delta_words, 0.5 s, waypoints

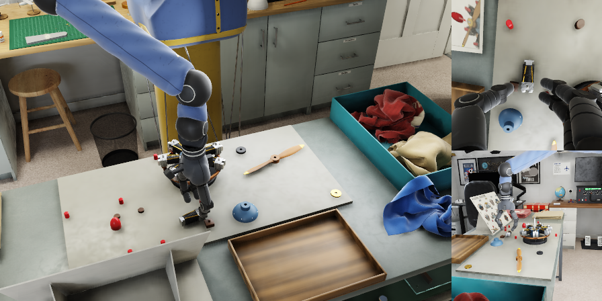R -91 937 952, 0 100 0, -45 0 89, 50, tips 0 -37 176, 15 36 178, -15 35 178. Base. Camera 1014, -1 62 78, 100 1 0

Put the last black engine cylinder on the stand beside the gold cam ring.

R left 2 down 36 away 1 tipaway 0 close 2t500502500i500498500m500498500 B500500500
